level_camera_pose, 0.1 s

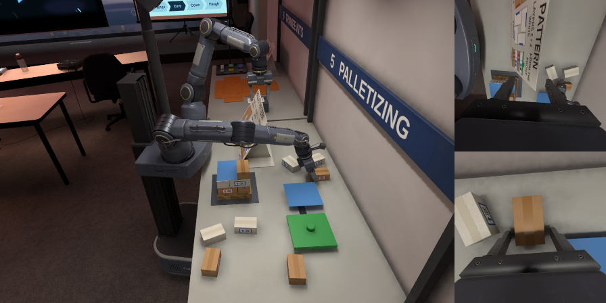R 356 892 1063, 37 93 1, 3 0 -100, 82. L 117 557 1252, 0 100 0, 100 0 1, 66. Base. Camera 919, -4 57 82, 100 7 0
R589723516537593501503500400082 L529639563500600500600500501066 B500500500

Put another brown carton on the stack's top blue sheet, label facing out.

R589723516537593501503500400044
